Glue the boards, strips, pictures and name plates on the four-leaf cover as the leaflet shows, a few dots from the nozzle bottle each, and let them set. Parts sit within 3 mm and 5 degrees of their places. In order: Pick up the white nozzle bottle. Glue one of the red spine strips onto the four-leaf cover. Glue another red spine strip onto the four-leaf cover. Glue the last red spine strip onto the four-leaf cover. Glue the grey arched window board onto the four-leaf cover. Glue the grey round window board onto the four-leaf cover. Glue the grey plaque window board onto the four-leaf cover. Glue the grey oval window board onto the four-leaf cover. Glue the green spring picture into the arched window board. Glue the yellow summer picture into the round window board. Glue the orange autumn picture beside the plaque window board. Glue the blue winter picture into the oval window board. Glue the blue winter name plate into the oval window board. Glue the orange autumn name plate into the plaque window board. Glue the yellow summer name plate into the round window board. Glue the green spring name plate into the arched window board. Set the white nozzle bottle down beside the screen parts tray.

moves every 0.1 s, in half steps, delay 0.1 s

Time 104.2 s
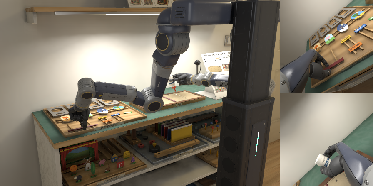C516 R551593654403522513514500599032t515520624i524567625m506568626r490543556l479541551e657586571 L437616528499600502552502415000t515464625i516442626m507456569r490459561l479460555e514587532

R506490498 L502482499
R513482498500502500500 L502464503
R521474495500504500500 L509454518500502500500
R528468491500504500500e526486495 L519452536500506500500
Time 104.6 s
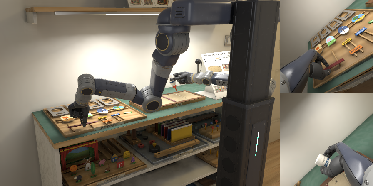C516 R554589654404522515515500599032t515520624i524567625m506568626r490543556l479541551e659585570 L438610530499600502552502414000t515464625i516442626m507456569r490459561l478460555e513586534

R538472487500506500500 L527458557500510500500
R544480482500506500500 L533470568500512500500
R543486478500506500500 L534478572500512500500
R545492477500508500500 L534480572500512500500e531498515
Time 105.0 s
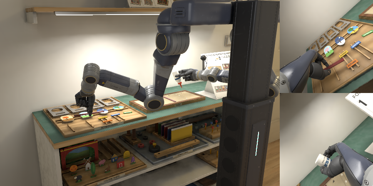C516 R563585650404522519520501598032t515520624i524567625m506568626r490543556l479541551e665582564 L445603545499600501544502410000t515464625i516442626m507456569r490459561l478460555e518586536

R544496475500508500500 L536480573500512500500
R544496475500506500500 L541482572501514502500
R544496475502506499500 L550488565500518500500
R547498475500508500500m500495498 L558492559502520499500e533506498
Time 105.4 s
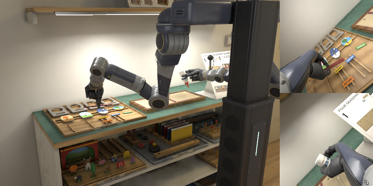C516 R571584646406523524525500597032t515520624i524567625m506568626r490543556l479541551e667580555 L452600559498600501536502407000t515464625i516442626m507456569r490459561l478460555e523586538

R544496475501508502500 L564498552502524499500
R544496475500506500500 L566502548500524500500
R544496475500506500500 L567502547500524500500
R544496475500508500500 L569502549502524499500e531506485
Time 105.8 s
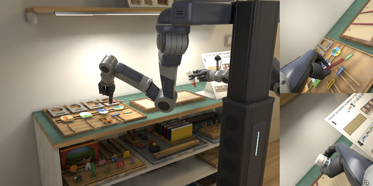C516 R582584641408522531532500595032t515520624i524567625m506567625r490543556l479541551e670575539 L468600572499600501516501401000t515464625i516442626m507456569r490459561l478460555e533589534

R544496475500508500500 L567502550502524499500t502495499
R545496477500506500500 L566502548500526500500
R545496477500506500500 L566502548500526500500
R544496475500508500500 L566502548502524499500
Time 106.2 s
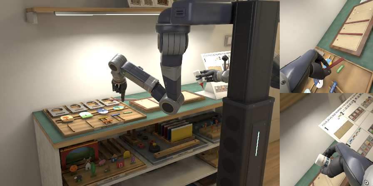C516 R592583636410523536537500593032t515520624i524567625m506567625r490543556l479541551e671568528 L483600583499600501497501400000t516464625i516442626m507456569r490459561l478460555e538590531

R544496475500508500500 L566502548502524499500e520498500
R544496475501508502500 L566500548502524499500
R547496480501508502500 L569500549500524500500
R548496487500508500500 L569500549500524500500
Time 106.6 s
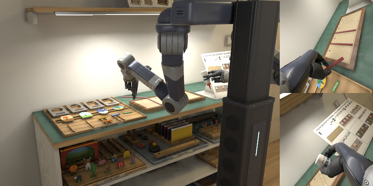C516 R602582631412522542543500590032t515520624i524567625m506567625r490543556l479541551e669562517 L498601595500600502479501402000t516464625i516442626m507456569r490459561l478460555e541589531

R549496496500508500500 L570502550502524499500
R550496503500508500500 L570504550502524499500
R547496510500510500500 L569504549500524500500e516490518
R544498512502510499500 L569502549500524500500
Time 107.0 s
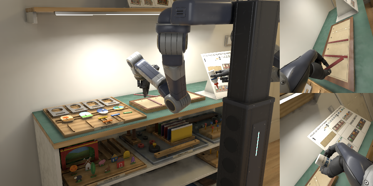C516 R613582632415522548549500587032t515520624i524567625m506567625r490543556l479541551e670557514 L514602606500600501461501408000t516464625i516442626m507456569r490459561l478460555e544588534

R547498513500510500500 L569500549502524499500
R547496513500510500500 L566500548502526499500
R544496512500510500500 L566500548503526500500t499495498
R544498512500510500500e496502498 L569500549503524500500e517480530
